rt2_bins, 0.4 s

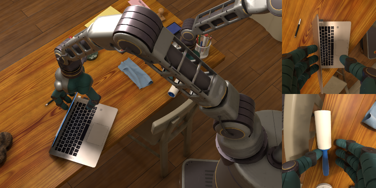R 555 333 31, 1 2 -100, 45 89 3, 44, tips 0 -38 232, 37 35 235, 0 35 235, -37 35 235. L 244 792 215, 0 0 -100, -25 -97 0, 70, tips 0 50 232, 37 -49 235, 0 -48 235, -37 -48 235. Camera -635 497 1679, 54 2 -84, 6 -100 2

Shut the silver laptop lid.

0 130 132 128 128 128 128 206 128 127 128 128 127 128 128 126 128 128 126 128 115 77 101 124 129 128 167 128 128 128 128 129 128 128 128 128 128 128 128
